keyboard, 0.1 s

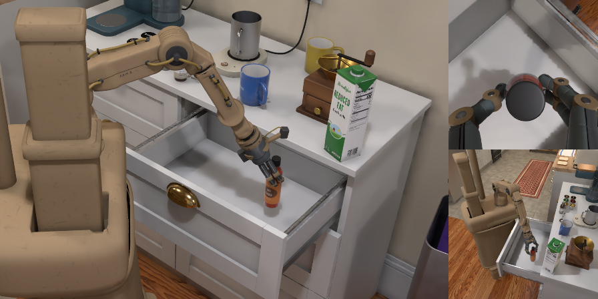R 179 989 1300, 53 84 11, 20 0 -98, 31, tips 0 -22 122, 10 22 123, -10 25 123. Camera 1738, 3 58 82, 100 -5 0

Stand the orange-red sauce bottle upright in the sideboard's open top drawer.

> f10 x14
